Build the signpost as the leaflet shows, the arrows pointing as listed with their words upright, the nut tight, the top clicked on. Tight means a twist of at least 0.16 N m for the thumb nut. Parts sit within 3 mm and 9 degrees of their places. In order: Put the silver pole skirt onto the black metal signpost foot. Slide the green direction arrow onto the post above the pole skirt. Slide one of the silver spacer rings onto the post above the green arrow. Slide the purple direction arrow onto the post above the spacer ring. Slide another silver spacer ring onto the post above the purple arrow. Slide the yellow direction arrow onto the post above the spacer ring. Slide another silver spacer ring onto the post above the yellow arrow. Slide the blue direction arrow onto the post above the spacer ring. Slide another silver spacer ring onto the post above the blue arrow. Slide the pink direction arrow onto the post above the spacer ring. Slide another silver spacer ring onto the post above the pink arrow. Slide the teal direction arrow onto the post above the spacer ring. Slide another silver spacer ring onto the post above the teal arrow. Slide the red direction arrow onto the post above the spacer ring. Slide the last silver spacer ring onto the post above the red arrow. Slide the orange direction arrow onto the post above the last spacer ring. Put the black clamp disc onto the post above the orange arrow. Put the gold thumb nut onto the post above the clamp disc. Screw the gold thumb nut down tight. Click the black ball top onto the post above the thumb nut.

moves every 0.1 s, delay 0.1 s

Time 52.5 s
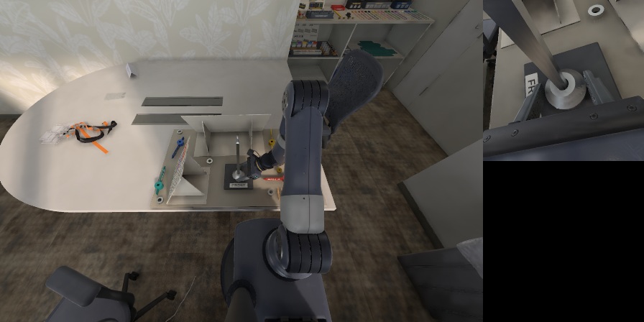C556 R497684349423564500500500600072e541563334 E500556

hold
hold
hold
R505495500
R511490499
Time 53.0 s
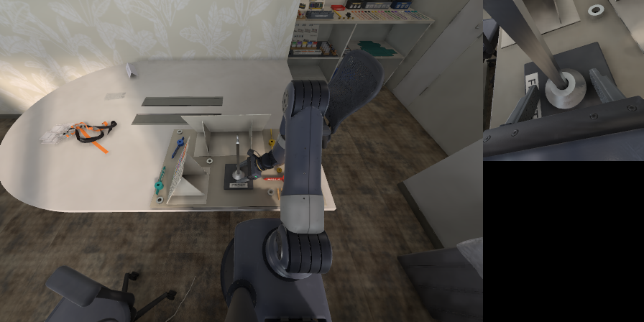C556 R497684349423564500500501600080e542562334 E500556

R518484499
R524480500501500501500
R531477501501502500500
R536477502500506499500
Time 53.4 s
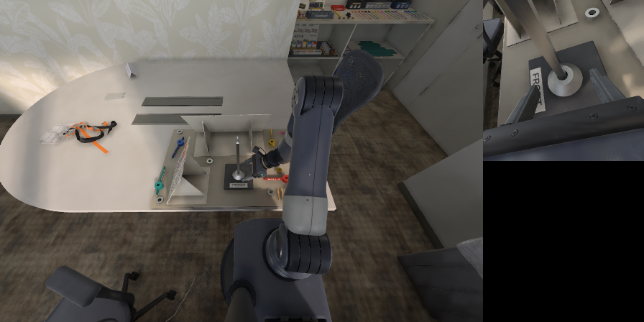C556 R506676350423564501500499600080e550556328 E500556

R538480505500511498500
R537486508500514497500
R534490509500515497500
R530494509500516497496
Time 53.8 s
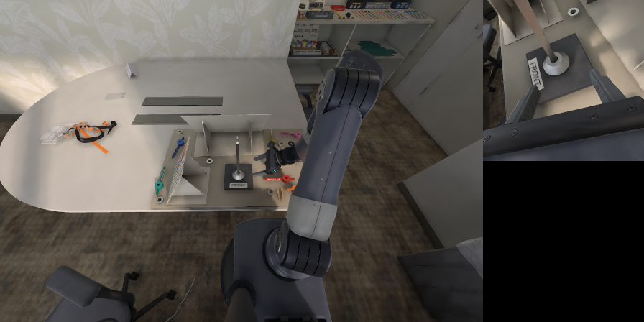C556 R521669352426566514517499598080e558549319 E500556

R528496509500517497500
R527497509500516497493
R527498508500516497500
R527498508500516498494
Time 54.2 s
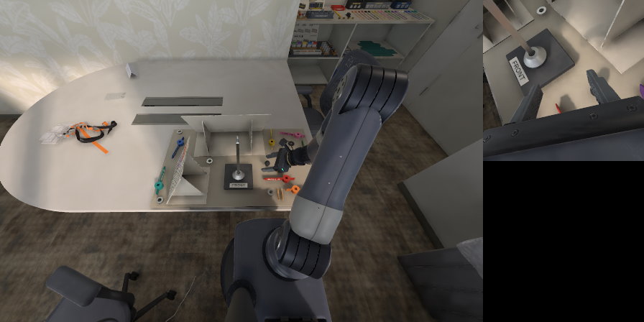C556 R534667356435569531541498591071e563546314 E500556

R527497508499517498500
R526498508499517498494
R526498509499516498500
R527498509499516498494
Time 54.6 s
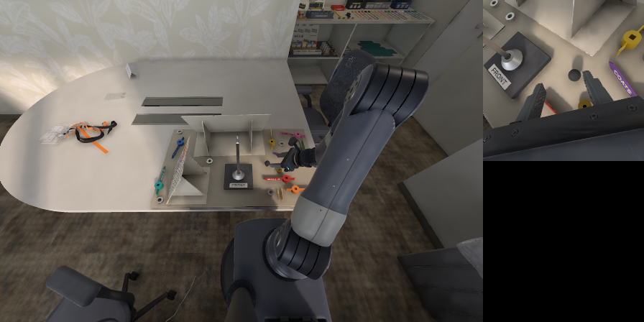C556 R545667360446571545562498578059e566544310 E500556

R528497508499517498500
R527497507499516499494
R527497507499516499500
R527498508499517499494
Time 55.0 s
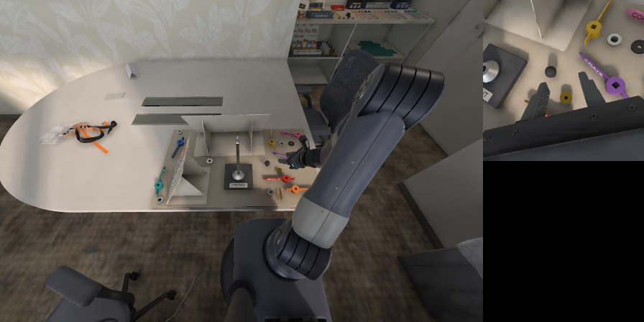C556 R557666364460573555579498561047e568542307 E500556

R528498508499517499500
R528498507499517499494
R527497507499516500500
R526497507499516500494
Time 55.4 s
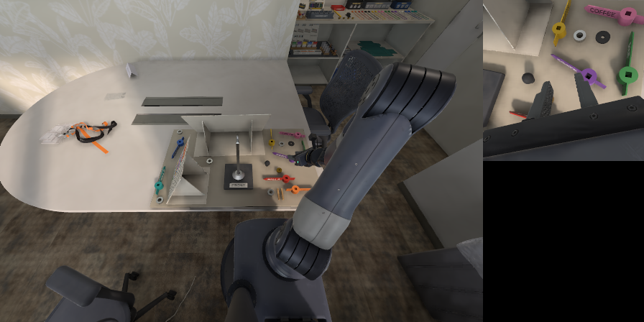C556 R569665367475574562592498539035e569542306 E500556

R528499507499517500500
R529501506498517500500
R531505506498516500500
R532509506498516500500
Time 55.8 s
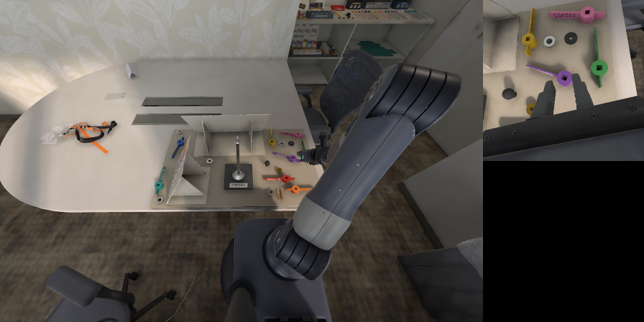C556 R582665370491576565599499515029e570543306 E500556

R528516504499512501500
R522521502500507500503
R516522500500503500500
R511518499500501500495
